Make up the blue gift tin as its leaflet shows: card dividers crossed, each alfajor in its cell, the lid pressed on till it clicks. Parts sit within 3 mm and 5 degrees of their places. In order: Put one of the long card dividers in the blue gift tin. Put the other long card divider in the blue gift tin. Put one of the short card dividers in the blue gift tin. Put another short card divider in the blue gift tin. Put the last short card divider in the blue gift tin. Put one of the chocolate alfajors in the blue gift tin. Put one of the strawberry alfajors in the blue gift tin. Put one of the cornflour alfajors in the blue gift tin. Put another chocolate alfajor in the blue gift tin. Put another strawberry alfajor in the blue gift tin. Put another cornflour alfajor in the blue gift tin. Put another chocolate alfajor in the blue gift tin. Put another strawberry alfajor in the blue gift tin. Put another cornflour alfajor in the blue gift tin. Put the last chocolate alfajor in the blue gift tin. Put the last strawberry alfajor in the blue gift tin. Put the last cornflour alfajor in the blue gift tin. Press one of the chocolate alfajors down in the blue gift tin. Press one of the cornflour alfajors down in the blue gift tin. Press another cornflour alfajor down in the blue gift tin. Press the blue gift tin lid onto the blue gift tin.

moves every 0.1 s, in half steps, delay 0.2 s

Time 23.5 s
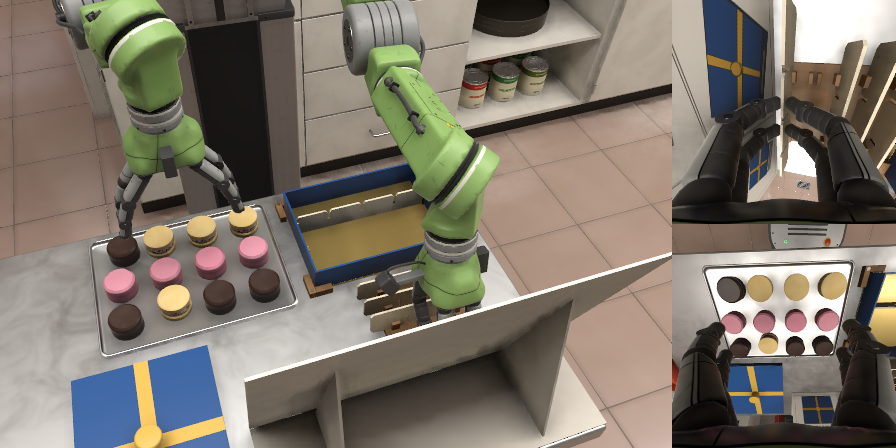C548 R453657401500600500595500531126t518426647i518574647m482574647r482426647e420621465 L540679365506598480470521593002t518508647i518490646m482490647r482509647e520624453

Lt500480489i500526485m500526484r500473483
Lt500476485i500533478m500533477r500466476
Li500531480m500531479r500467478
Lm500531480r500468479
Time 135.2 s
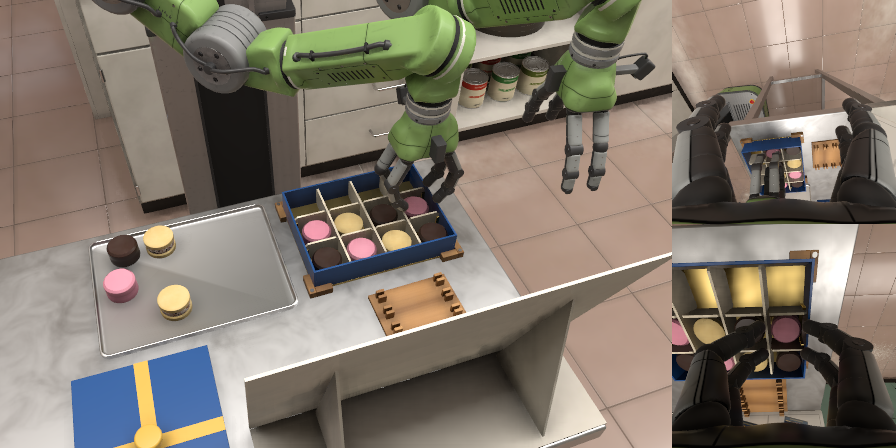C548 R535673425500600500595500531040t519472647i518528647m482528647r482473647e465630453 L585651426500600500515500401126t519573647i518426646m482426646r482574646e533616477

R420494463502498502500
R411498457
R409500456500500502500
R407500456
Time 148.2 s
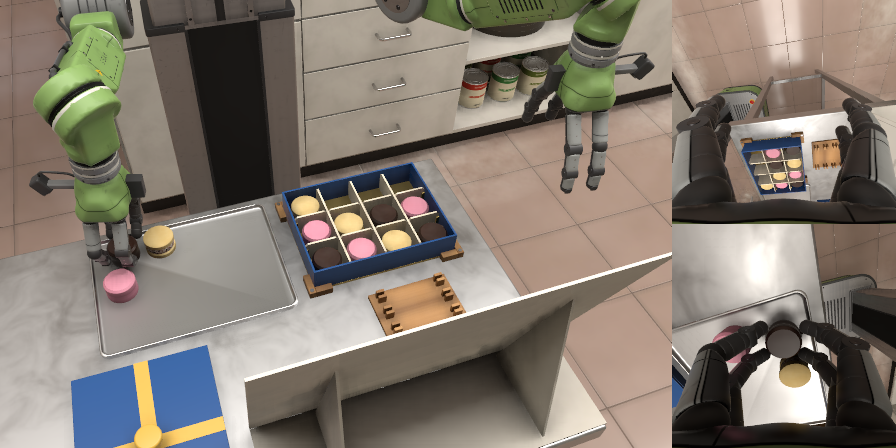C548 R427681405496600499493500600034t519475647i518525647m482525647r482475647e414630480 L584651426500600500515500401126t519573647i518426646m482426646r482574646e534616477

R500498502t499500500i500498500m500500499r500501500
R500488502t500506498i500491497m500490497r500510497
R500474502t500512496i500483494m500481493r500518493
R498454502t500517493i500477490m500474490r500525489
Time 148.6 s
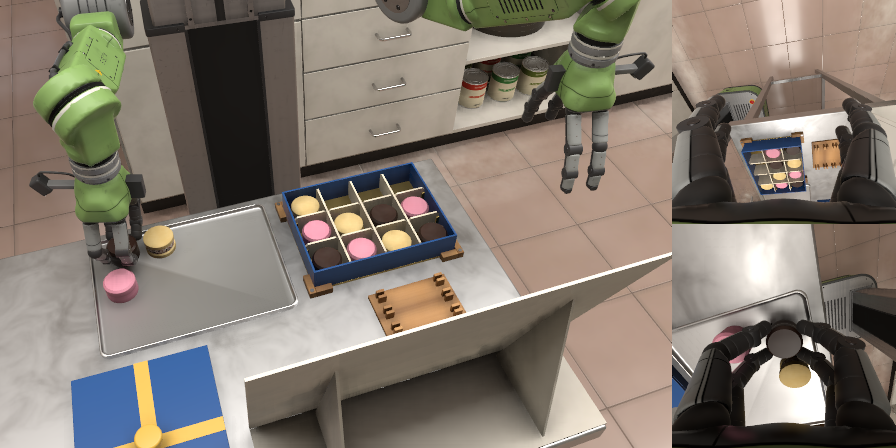C548 R427681406496600499494500600027t518479647i518522647m482523647r482478648e414630481 L584651426500600500515500401126t519573647i518426646m482426646r482574646e534616477

R498440502i500478491m500476490
R500448502
R500464502
R500482502t500511496i500483494m500480493r500519493
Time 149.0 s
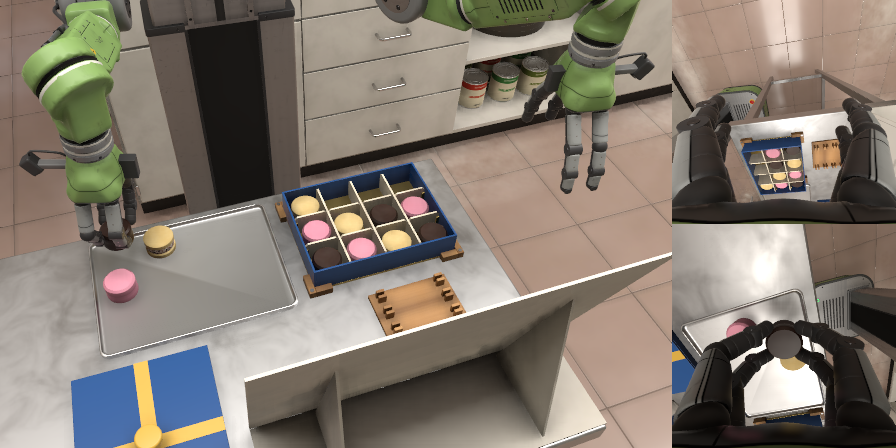C548 R427673406496600499494501600022t519481646i518519646m482521646r482480646e414626480 L584651426500600500515500401126t519573647i518426646m482426646r482574646e534616477

Rt500509497i500486495m500484494r500516494
hold
Rt499509497
R500500502500502500500
R507500504500506500500
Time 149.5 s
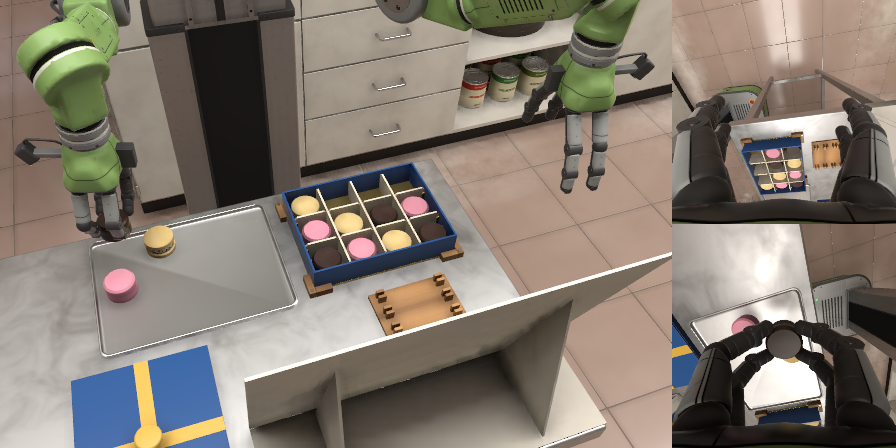C548 R427668406496600499494501600022t519481646i518519646m482521646r482480646e414624479 L584651426500600500515500401126t519573647i518426646m482426646r482574646e534616477

R521500508500510500500
R538500514498518500500
R555500518498526498500
R573500524498534498500t499510496i500485495m500482494r500517494
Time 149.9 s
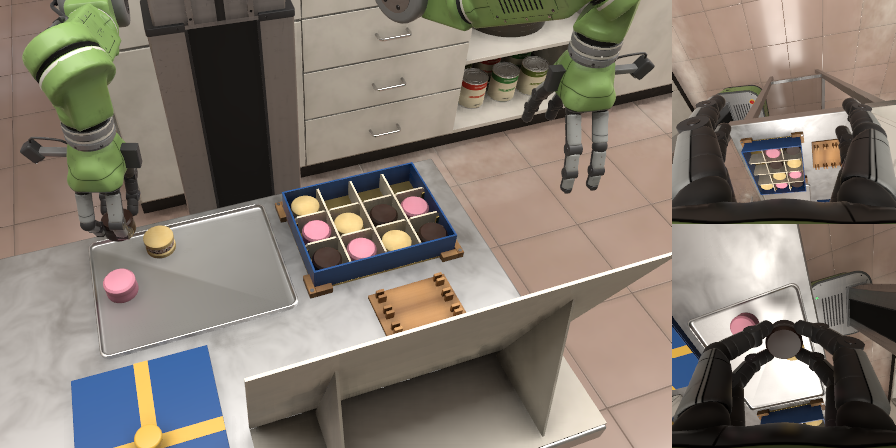C548 R429668406496600499498500600022t519481646i518519646m482521646r482480646e414624479 L584651426500600500515500401126t519573647i518426646m482426646r482574646e534616477

R584502526500542498500t499512495i500483493m500480492r500519492
R594502528501546496500t499514494i500480492m500478491r500522491e505512477
R600502531501548496500i500479492m500477491r500523491
R602500532498548498500
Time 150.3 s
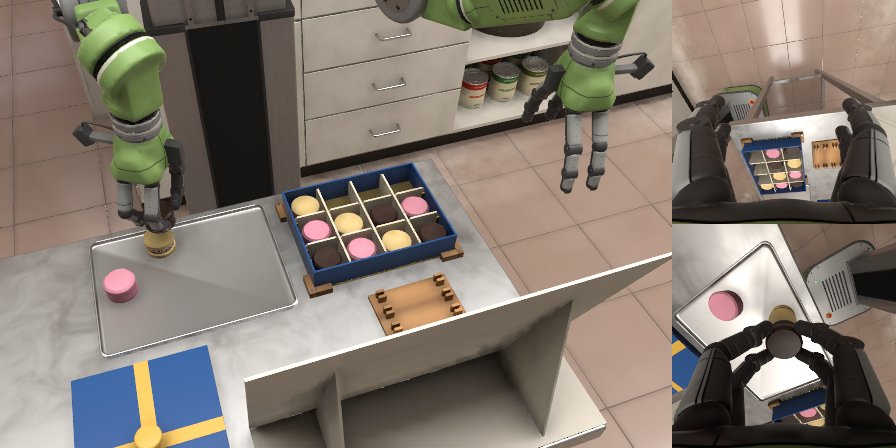C548 R444668411496600499523502597022t519481646i518519646m482521646r482480646e414627477 L584651426500600500515500401126t519573647i518426646m482426646r482574646e534616477

R602500532499548496500
R601502534499548496500
R601502534501548496500
R602500532501548496500
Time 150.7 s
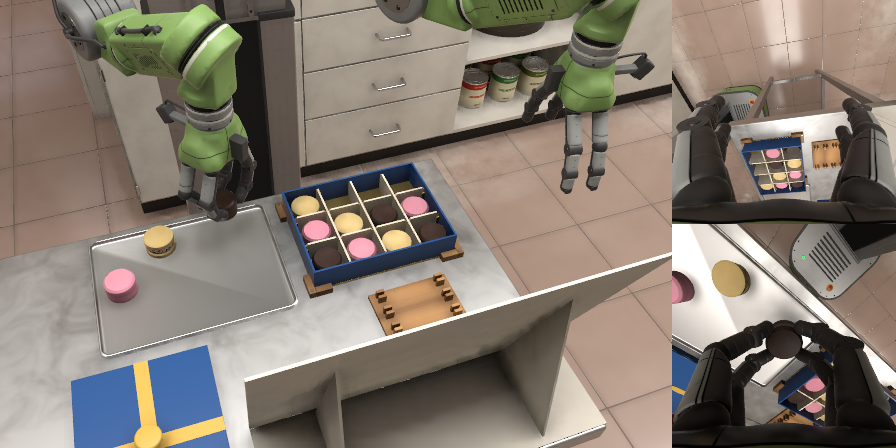C548 R466669417497600500555502583021t519482646i518519646m482520646r482480646e418631471 L584651426500600500515500401126t519573647i518426646m482426646r482574646e534616477

R600500529499548496500
R594500528499546496500
R584500528501542496500
R565498522501532496500
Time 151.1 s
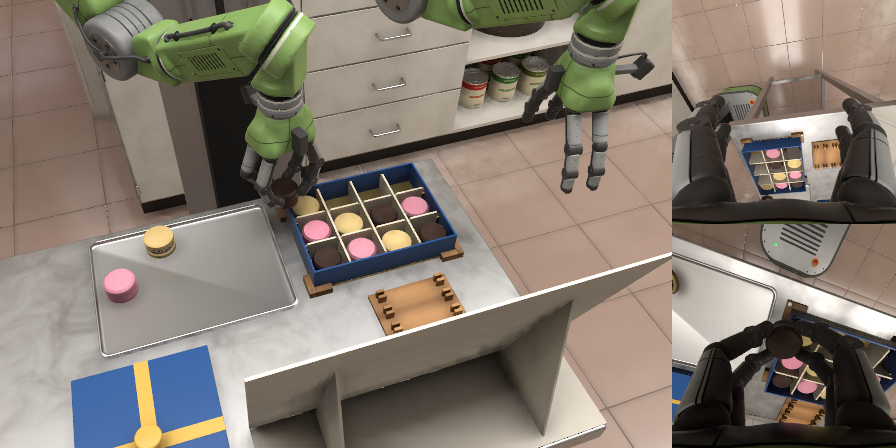C548 R486670424498600500579502562021t519482646i518519646m482520646r482480646e429634464 L584651426500600500515500401126t519573647i518426646m482426646r482574646e534616477

R548498516501524496500
R530498511499516496500
R517498506498510498500
R505502503500504498500t499511496i500483494m500480493r500519493
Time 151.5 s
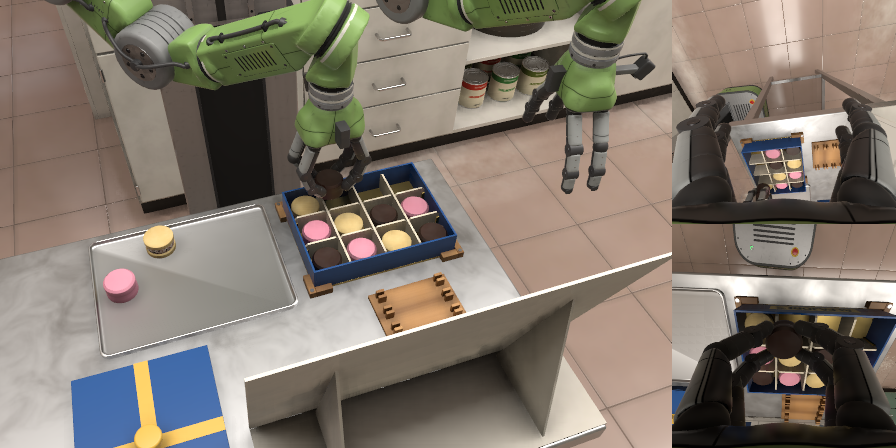C548 R504670429499600500593501536021t519482646i518519646m482520646r482480646e440635461 L585651426500600500515500401126t519573647i518426646m482426646r482574646e534616477

R500510502t499509497i501487495m501484494r501515495
R498520502
R498526502
R498524502r501516494
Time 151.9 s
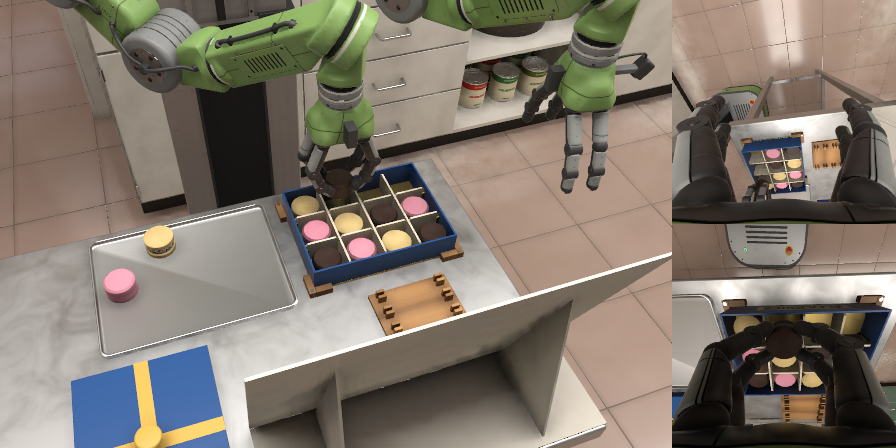C548 R507671430500600500595500532021t519481646i518519646m482520646r482480646e442636461 L584651426500600500515500401126t519573647i518426646m482426646r482574646e534616477

R498514502t499507498i500490497m500487496r500512496
R498506502t500502499i500496499m500496499r500504499
Rt500499500i500501500m500501500r500499500
Rt500499500i500501500m500501500r500499500
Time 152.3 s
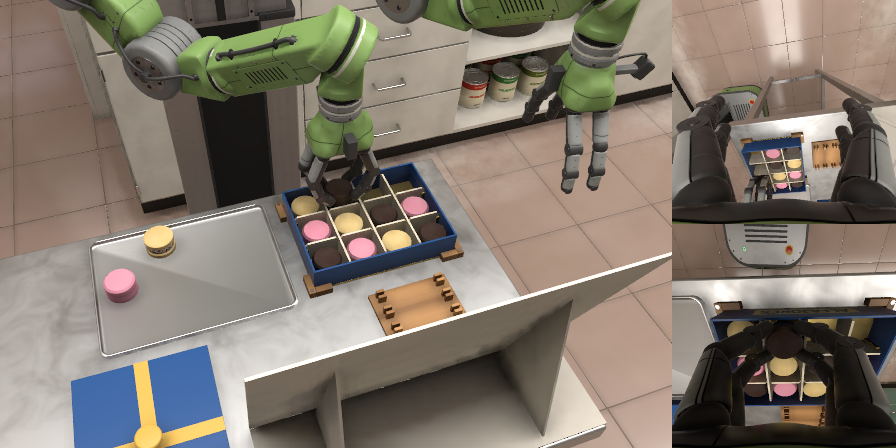C548 R507676430500600500595500532022t519481646i518519646m482521646r482480646e441639461 L585651426500600500515500401126t519573647i518426646m482426646r482574646e534616477

Rt500498500i500502500m500502500r500499500
Rt500497500i500502500m500502500r500498500
Rt500493500i500506500m500506500r500494500
Rt499493500i500507500r500494500
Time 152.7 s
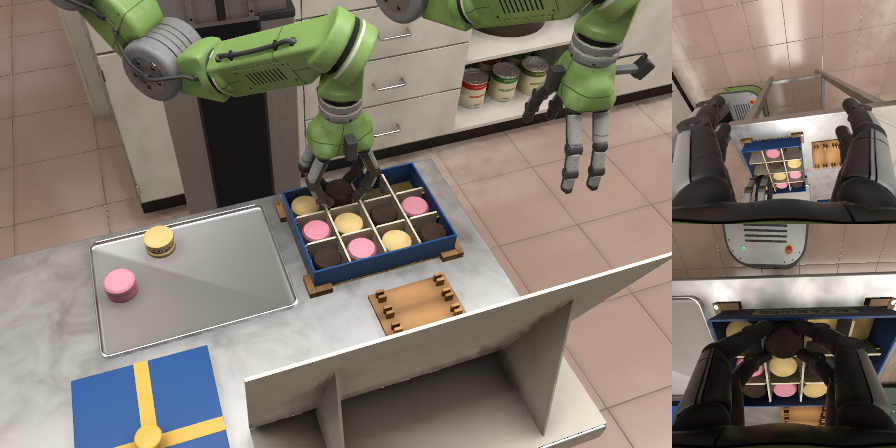C548 R507676430500600500595500532025t519480646i518521646m482523647r482478647e441640461 L584651426500600500515500401126t519573647i518426646m482426646r482574646e534616477

Rt499493500i500505500
Rt499495501m500504500
Rt500498500m500504500
Rt500501500r500497500
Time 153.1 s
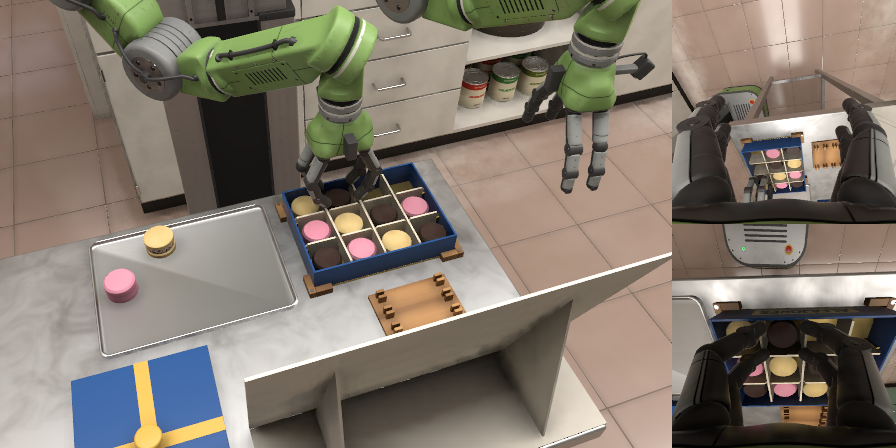C548 R507676430500600500595500532036t519474646i518526646m482525646r482474647e441639461 L584651426500600500515500401126t519573647i518426646m482426646r482574646e534616477

Rt500502500i500502501m500504501
hold
Rm500504501r500497501
Rm500504501r500497501
Rr500497501
R498500502m500504501
R498490502
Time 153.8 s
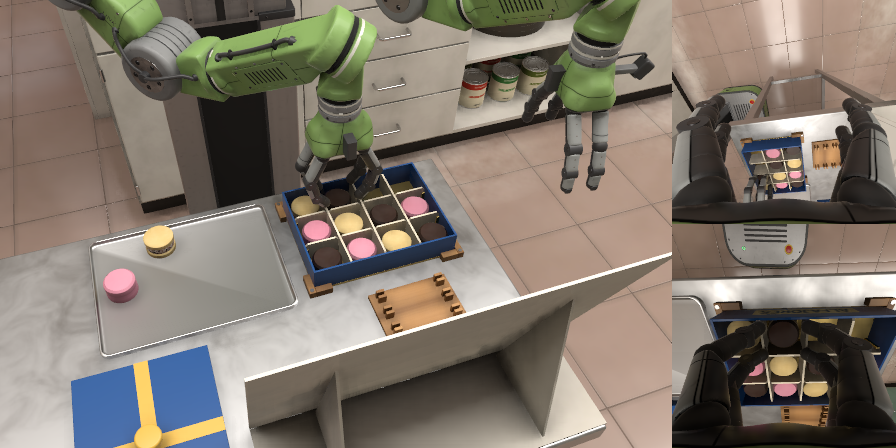C548 R507676430500600500595500532039t518472646i518527647m482528646r482472646e441639461 L584651426500600500515500401126t519573647i518426646m482426646r482574646e534616477

R494482499
R479482492m500499500r500501500
R461486483i500499500m500497500r500502500
R444486474
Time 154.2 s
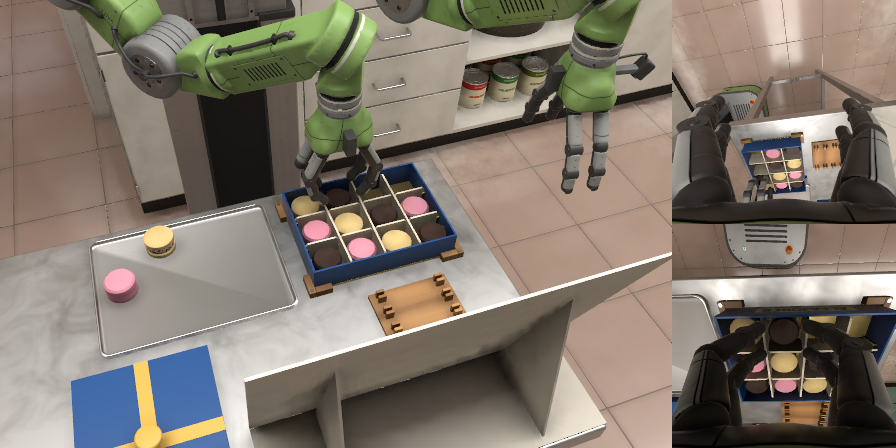C548 R506674429500600500595500532040t518472646i518529647m482531647r482470647e441638461 L585651426500600500515500401126t519573647i518426646m482426646r482574646e534616477

R435486468
R422492461
R413498457
R408500454
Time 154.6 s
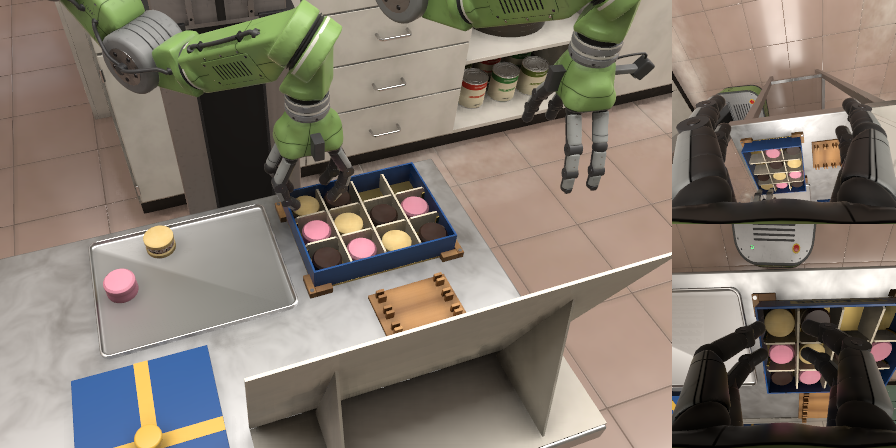C548 R496671424501600500595499532040t518472646i518528647m482529647r482472647e434637462 L584651426500600500515500401126t519573647i518426646m482426646r482574646e534616477

R404502453
R404502453
R406502453
R406502453
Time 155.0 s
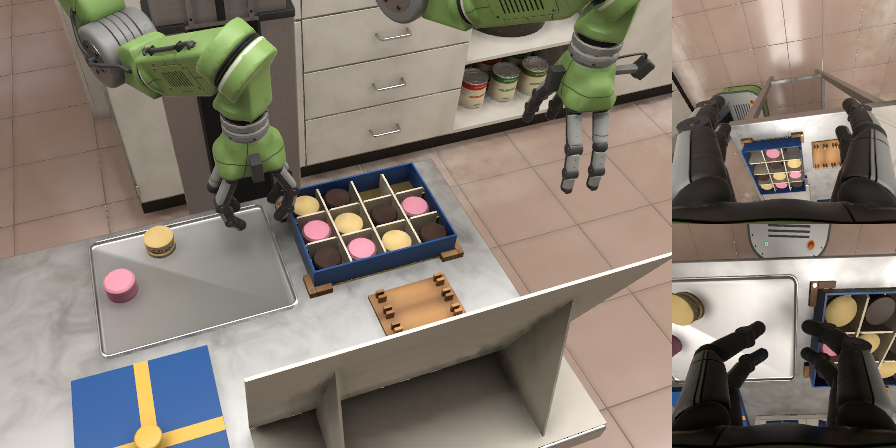C548 R474671413501600500595499532040t518472646i518528647m482528647r482472647e425636464 L584651426500600500515500401126t519573647i518426646m482426646r482574646e534616477

R406502453
R406502451
R406502453
R409502456
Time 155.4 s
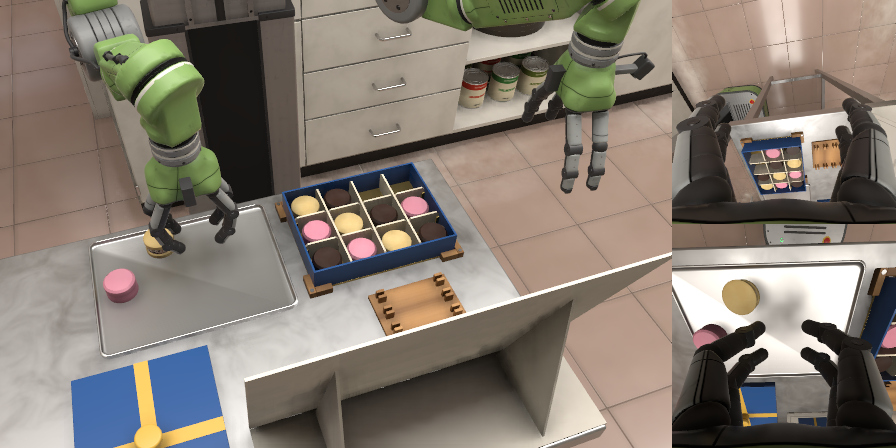C548 R454671402501600500595499532040t518472646i518528647m482528647r482472647e420636466 L584651426500600500515500401126t519573647i518426646m482426646r482574646e534616477

R417502458
R433500467
R452500477
R467500483
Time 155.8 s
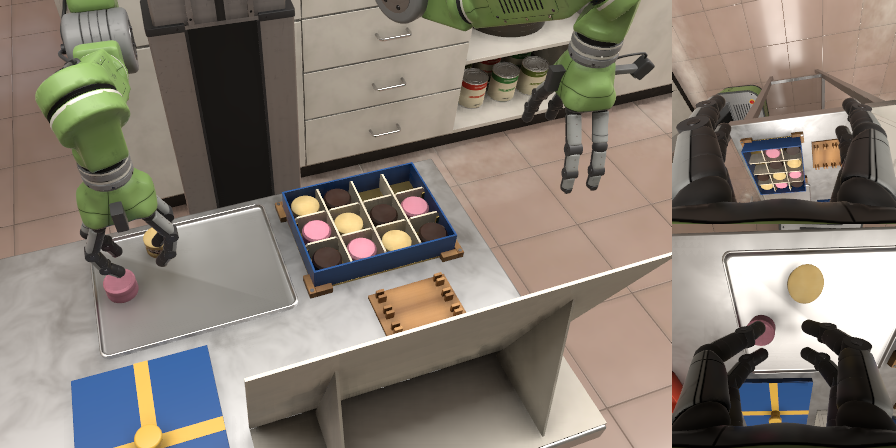C548 R436672393501600500595499532040t518472646i518528647m482528647r482472647e418635464 L584651426500600500515500401126t519573647i518426646m482426646r482574646e534616477

R480500490
R490500498
R496498501
hold
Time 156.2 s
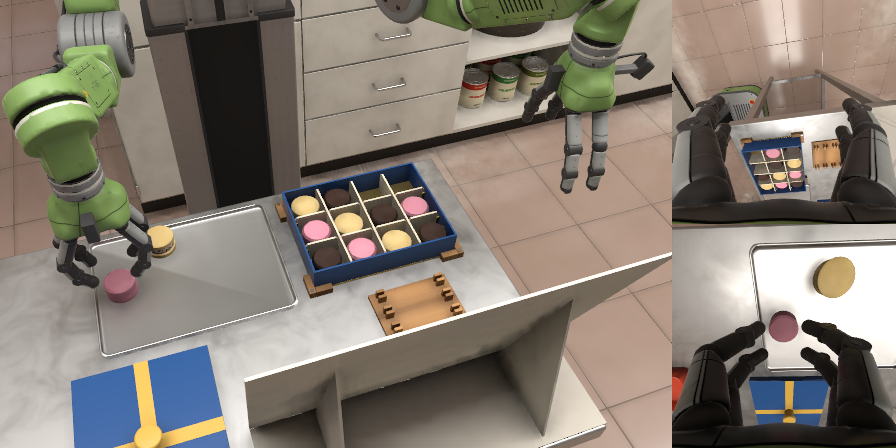C548 R430672389500600500595500532040t518472646i518528647m482528647r482472647e417634461 L584651426500600500515500401126t519573647i518426646m482426646r482574646e534616477

hold
hold
R500508502
R500518502
R498530502e499510504
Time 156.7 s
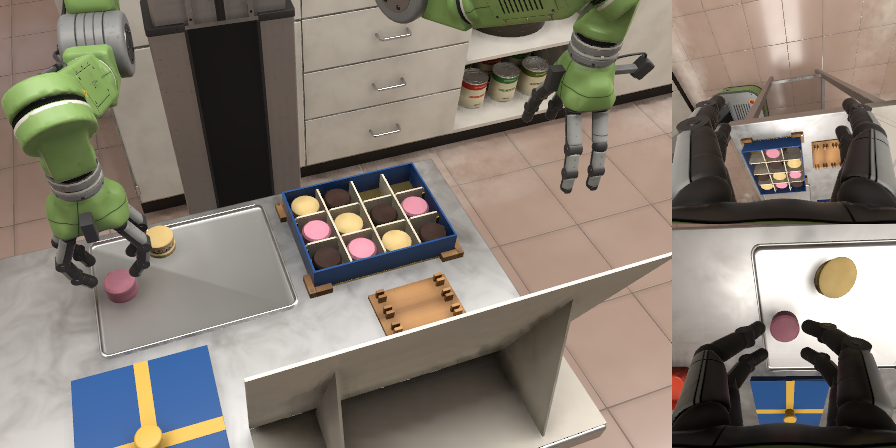C548 R429672389500600500595500532040t518472646i518528647m482528647r482472647e417634461 L584651426500600500515500401126t519573647i518426646m482426646r482574646e534616477

R498538502e498508508
R499534504e499510506
R499524504e499512504
R498510502
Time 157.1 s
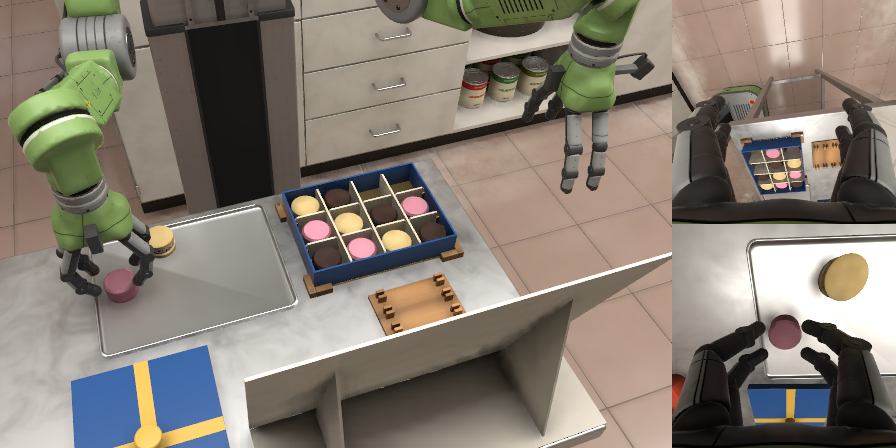C548 R429678389500600500595500532040t518472646i518528647m482528647r482472647e417636463 L584651426500600500515500401126t519573647i518426646m482426646r482574646e534616477

hold
hold
R500500502t500502500i500496499m500496499r500504499
Rt500508500i500491499m500491499r500509499
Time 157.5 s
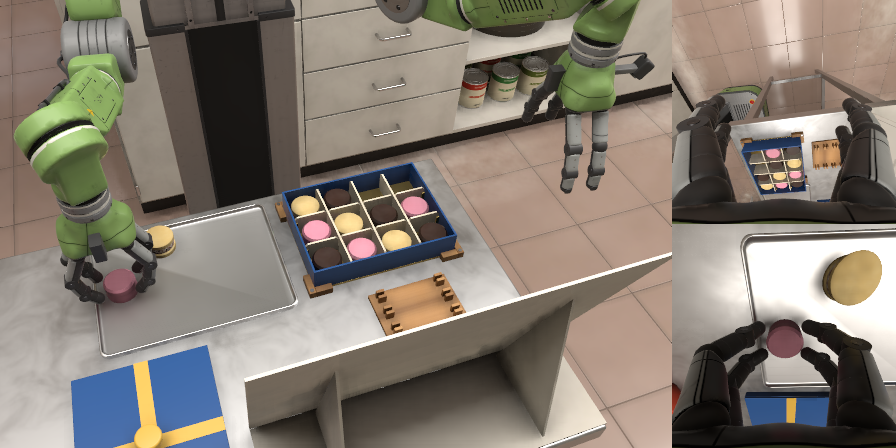C548 R429682389500600500595500532040t518472646i518528647m482528647r482472647e417638463 L584651426500600500515500401126t519573647i518426646m482426646r482574646e534616477

Rt500507500i500494499m500494499r500506499
Rt500505499i500493498m500493498r500507498
Rt500508497i500486496m500486496r500514496
Rt500514494i500478491m500478491r500522491
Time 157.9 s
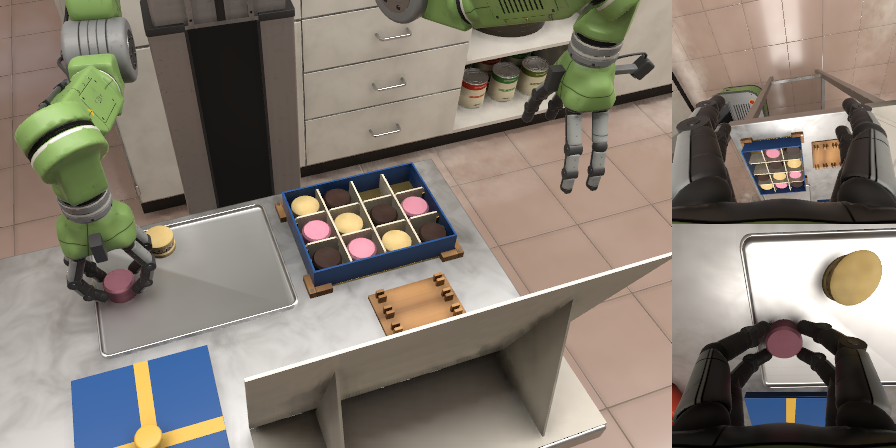C548 R429682390500600500595500532028t518478647i518522646m482523646r482477646e417638463 L584651426500600500515500401126t519573647i518426646m482426646r482574646e534616477

R498498502i500479492r500522492
R498488502m500480492
R500474502m500481493
R500454502
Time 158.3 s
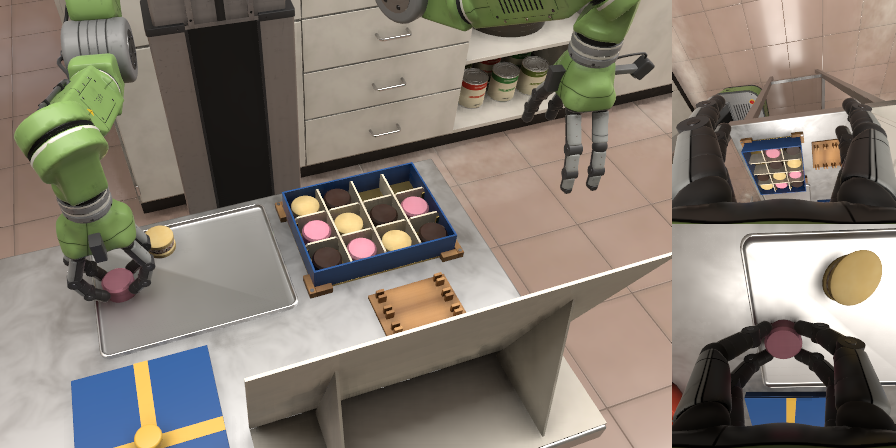C548 R429682389500600500595500532023t519480645i518519645m482519645r482479645e417638463 L584651426500600500515500401126t519573647i518426646m482426646r482574646e534616477

R500440502
R500448502e502460490
R498464502
R498482502
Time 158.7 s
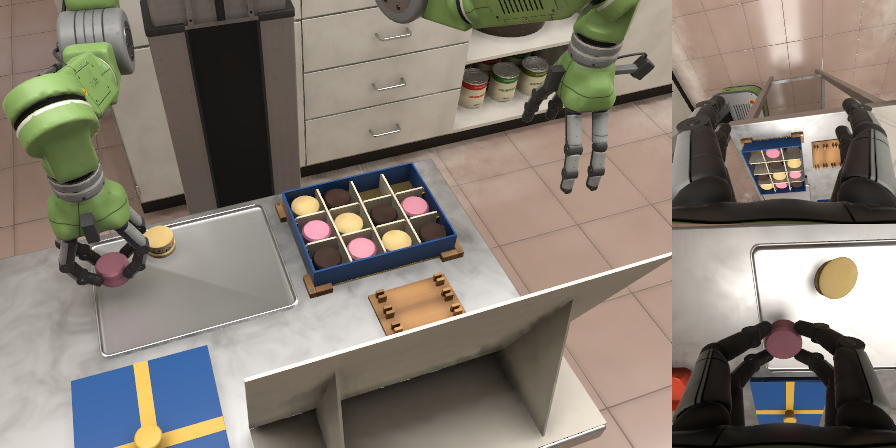C548 R429671390500600499595500532023t519480645i518519645m482519645r482480645e417634462 L584651426500600500515500401126t519573647i518426646m482426646r482574646e534616477

hold
R500498500
hold
hold
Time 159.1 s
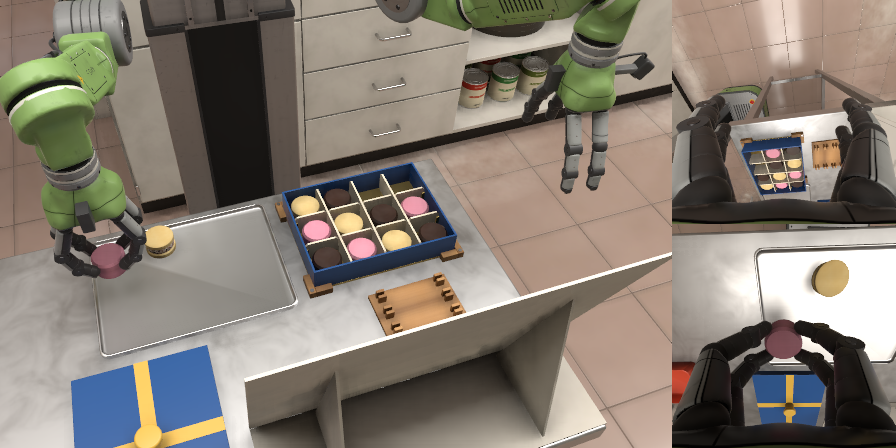C548 R429668390500600500595500532023t519480645i518519645m482519645r482480645e417630462 L584651426500600500515500401126t519573647i518426646m482426646r482574646e534616477

R510500510
R523500517
R540500525
R555498532
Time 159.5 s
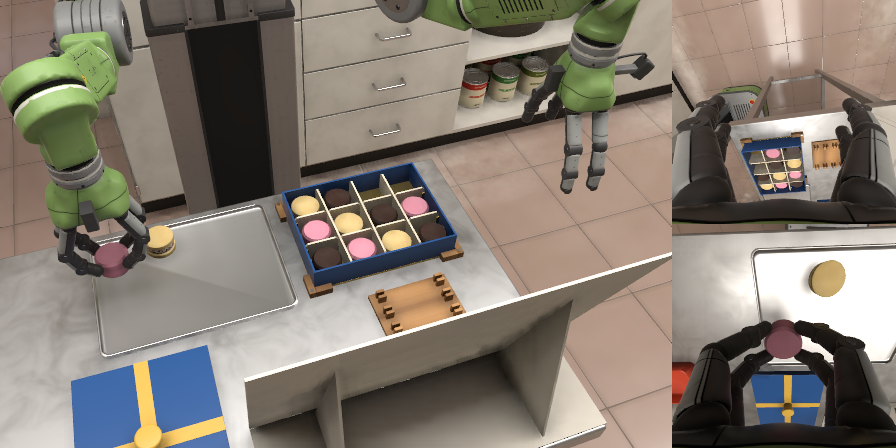C548 R430668390500600500595500532023t519480645i518519645m482519645r482480645e417630462 L584651426500600500515500401126t519573647i518426646m482426646r482574646e534616477

R571500542
R583500550
R591500554
R595502555
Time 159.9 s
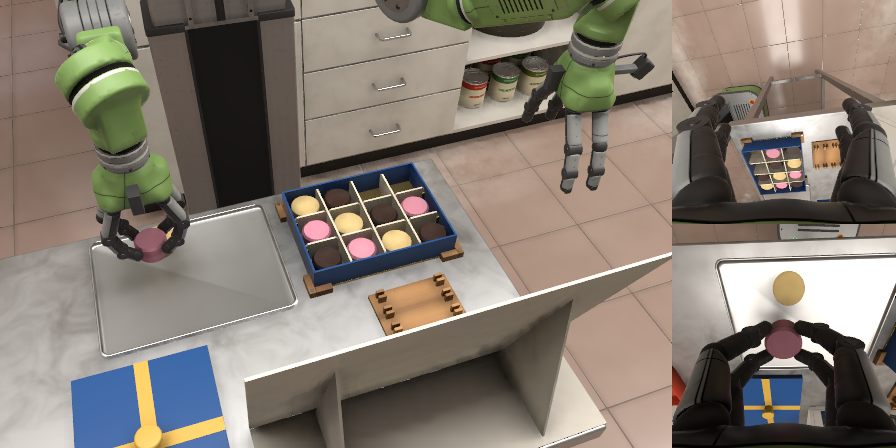C548 R444668398499600500595501532023t519480645i518519645m482519645r482480645e418631466 L584651426500600500515500401126t519573647i518426646m482426646r482574646e534616477

R597502555
R595500555
R597500553502500498500
R597500551
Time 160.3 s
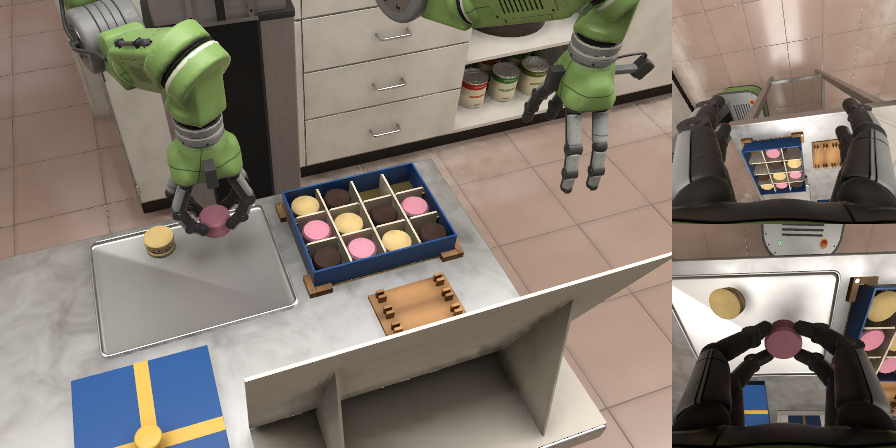C548 R465669410499600499595501532023t519480645i518519645m482519645r482480645e420633467 L584651426500600500515500401126t519573647i518426646m482426646r482574646e534616477

R598500549
R600500548
R601500546
R601498544
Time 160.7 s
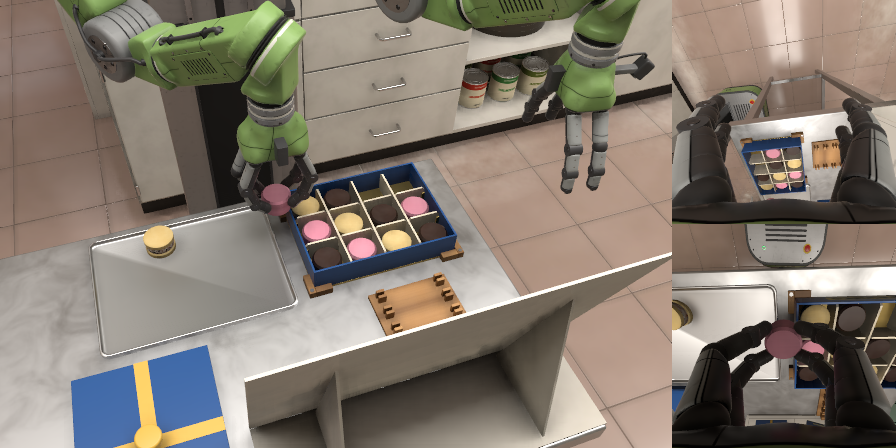C548 R486669421498600500595501532022t519480645i518519645m482519645r482480645e428634464 L584651426500600500515500401126t519573647i518426646m482426646r482574646e534616477

R598498539
R591498536
R572498528
R551498521
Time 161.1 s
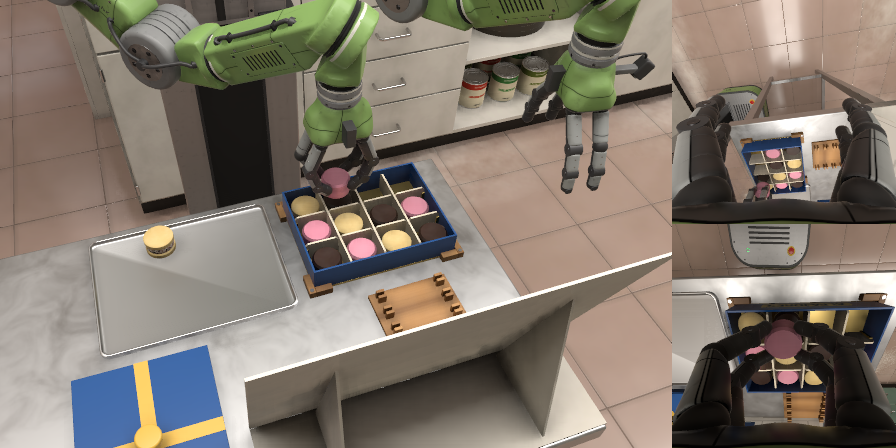C548 R508670430498600500595501532022t519480645i518518645m482519645r482480645e442634461 L585651426500600500515500401126t519573647i518426646m482426646r482574646e534616477

R532498515
R521498508
R509502504
R502508502
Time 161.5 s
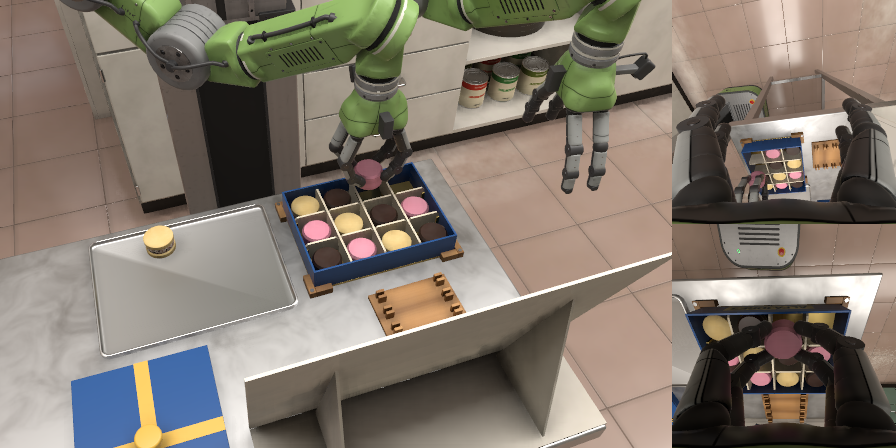C548 R519670434499600500595501532022t519480645i518518645m482519645r482480645e451633460 L585651426500600500515500401126t519573647i518426646m482426646r482574646e533616477

R498518500i501482493m501482493r501521492
R498526502
R496524501
R498514502t499509497i501486495m501486495r501516494
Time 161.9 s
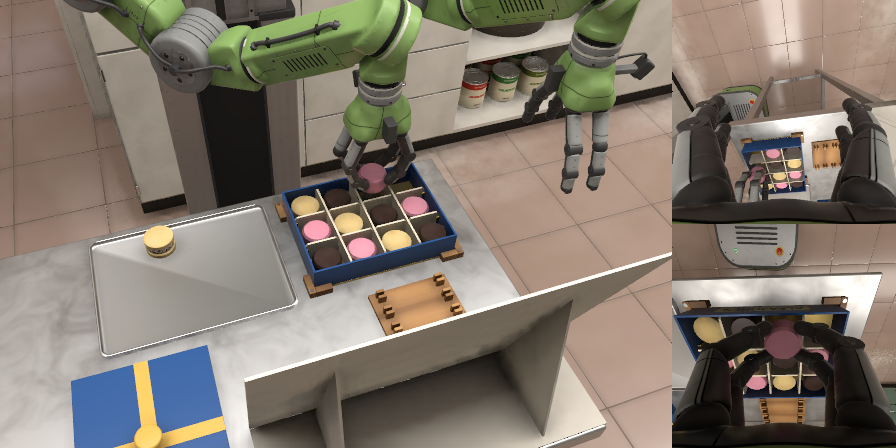C548 R520673434499600501595501532022t519480645i518518645m482519645r482480645e452635460 L584651426500600500515500401126t519573647i518426646m482426646r482574646e534616477

R498506502t500503500i500495499m500495499r500506499
Rt500499500i500501500m500501500r500499500
Rt500499500i500501500m500501500r500499500
Rt500498500i500502500m500502500r500499500
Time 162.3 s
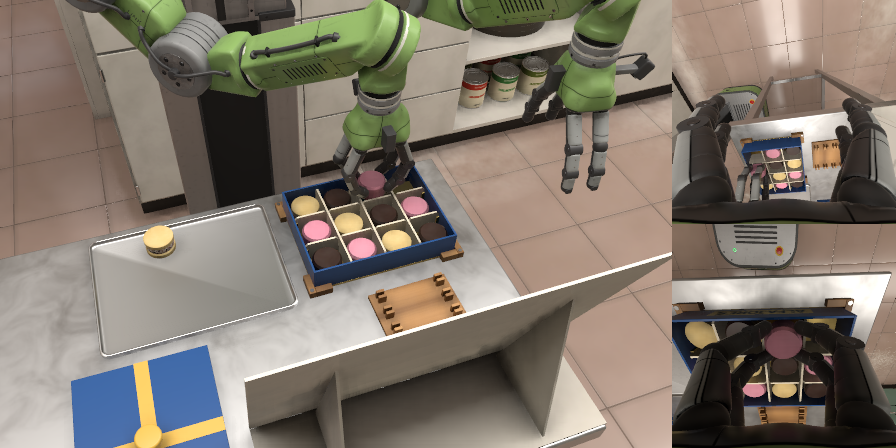C548 R520676434499600501595500532024t519480646i518519645m482519645r482479646e451637460 L584651426500600500515500401126t519573647i518426646m482426646r482574646e534616477

Rt500498500i500502500m500502500r500498500
Rt500496500i500503500m500503500r500497500
Ri500503499
Ri500502500
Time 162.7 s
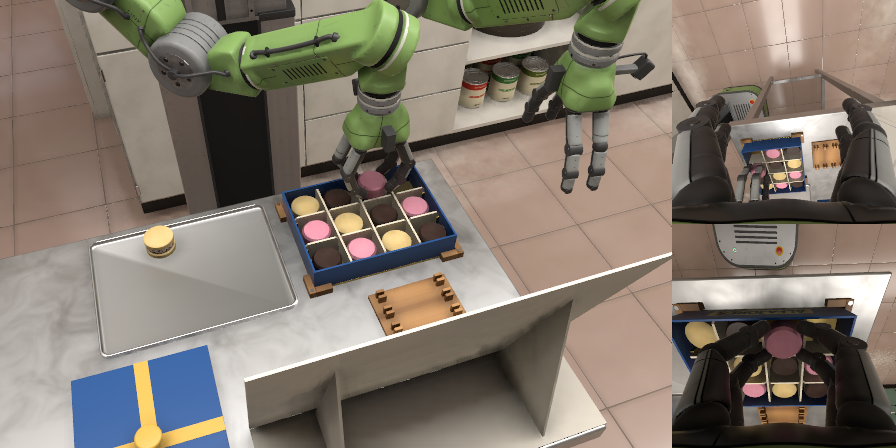C548 R520676434500600501595500532029t519477646i518522646m482522646r482476646e451637460 L584651426500600500515500401126t519573647i518426646m482426646r482574646e534616477

Rt499499500i500503500m500503500r500498500
Rt499499500i500503501
Rt499498501i500503501m500503501
Rr500499501
Ri500502501m500502501
hold
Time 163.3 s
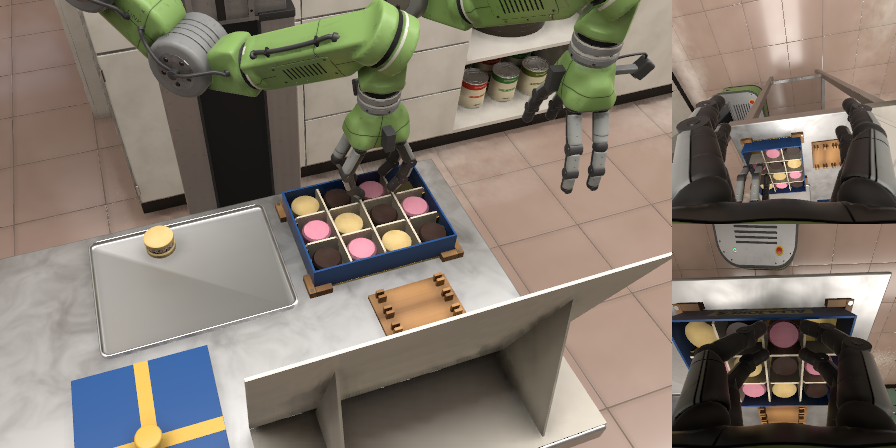C548 R520676434500600501595500532036t518474646i518526646m482526646r482474646e451637460 L584651426500600500515500401126t519573647i518426646m482426646r482574646e534616477

Rr500499500
hold
Rm500501500e506510499
R496490501
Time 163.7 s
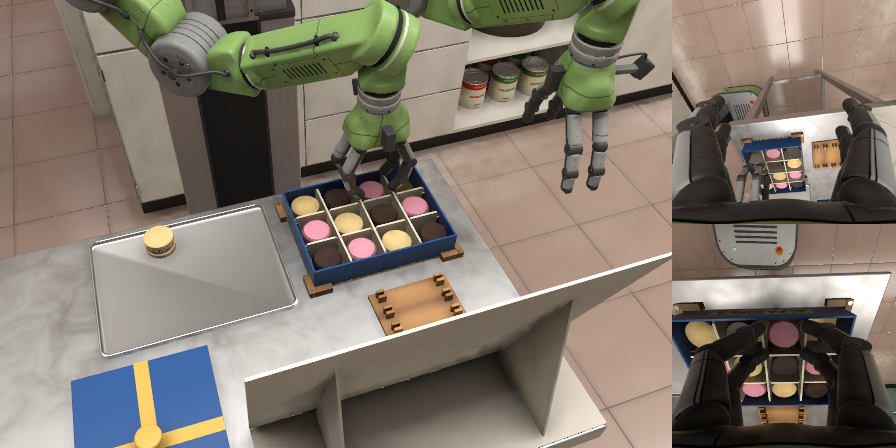C548 R520676434500600500595500532039t518472647i518527647m482527647r482473647e451637460 L584651426500600500515500401126t519573647i518426646m482426646r482574646e534616477

R492482498
R478480495498500500500
R461486492
R444486486
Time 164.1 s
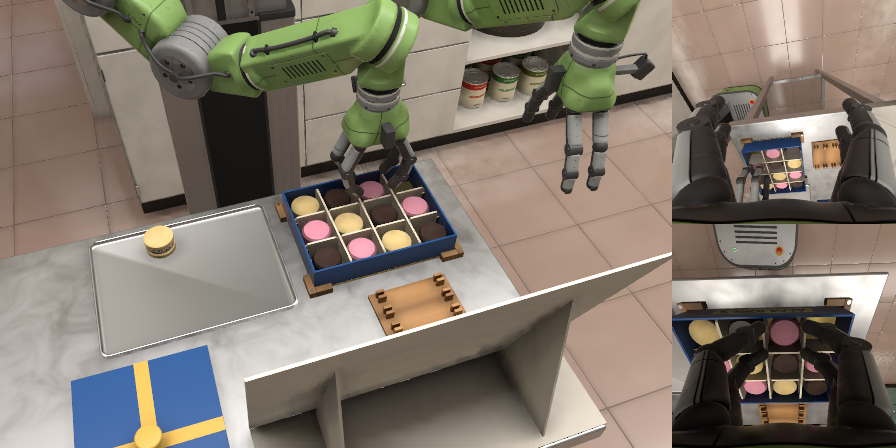C548 R519674434500600501595500532039t518473647i518528647m482528647r482472647e451637460 L585651426500600500515500401126t519573647i518426646m482426646r482574646e534616477

R432486482
R419492477
R407498474
R401502473
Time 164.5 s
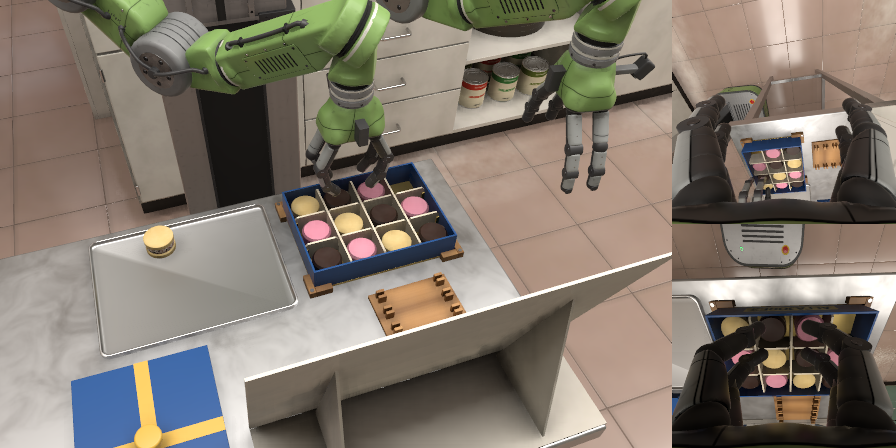C548 R510671431500600500595500532039t518473647i518528647m482528647r482472647e443637461 L584651426500600500515500401126t519573647i518426646m482426646r482574646e534616477

R401502473
R401502473
R401502473
R400504471
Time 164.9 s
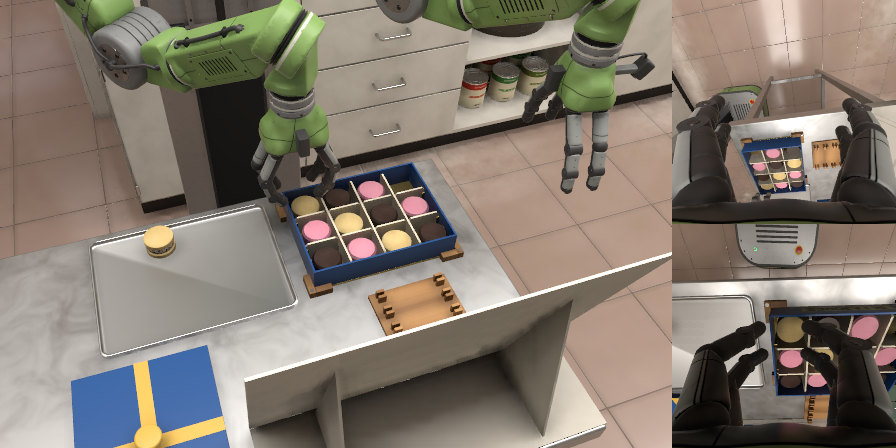C548 R488671425501600500595499532039t518473647i518528647m482528647r482472647e428637465 L584651426500600500515500401126t519573647i518426646m482426646r482574646e534616477

R400504471
R401502473
R401502473
R407502474
